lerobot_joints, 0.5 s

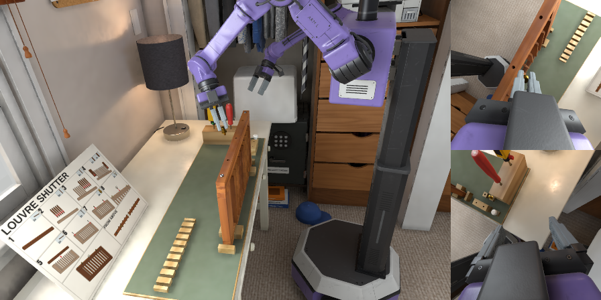R joints 106 64 53 108 -63 -37 -9, 532 -210 201, 32 50 -81, 76 -64 -10, 94. L joints 146 14 -4 100 -8 -84 153, 427 396 302, -40 30 -87, 82 53 -20, 12. Torso joints 841. Base. Camera 5 1208 746, 40 -77 -50, -91 -41 -9
{"right_j1.pos": 105.8, "right_j2.pos": 63.9, "right_j3.pos": 53.0, "right_j4.pos": 108.0, "right_j5.pos": -63.4, "right_j6.pos": -37.2, "right_j7.pos": -8.6, "right_grip.pos": 100, "left_j1.pos": 146.0, "left_j2.pos": 13.8, "left_j3.pos": -4.1, "left_j4.pos": 99.8, "left_j5.pos": -8.0, "left_j6.pos": -83.8, "left_j7.pos": 152.7, "left_grip.pos": 12, "t1.pos": 840.5, "forward.pos": 0.0, "left.pos": 0.0, "turn_left.pos": 0.0}

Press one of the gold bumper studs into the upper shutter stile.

{"right_j1.pos": 105.8, "right_j2.pos": 63.9, "right_j3.pos": 53.0, "right_j4.pos": 108.0, "right_j5.pos": -63.4, "right_j6.pos": -37.3, "right_j7.pos": -8.6, "right_grip.pos": 100, "left_j1.pos": 152.1, "left_j2.pos": 13.1, "left_j3.pos": -27.5, "left_j4.pos": 105.0, "left_j5.pos": -5.4, "left_j6.pos": -70.9, "left_j7.pos": 146.9, "left_grip.pos": 0, "t1.pos": 840.5, "forward.pos": -0.1, "left.pos": 0.0, "turn_left.pos": 0.0}
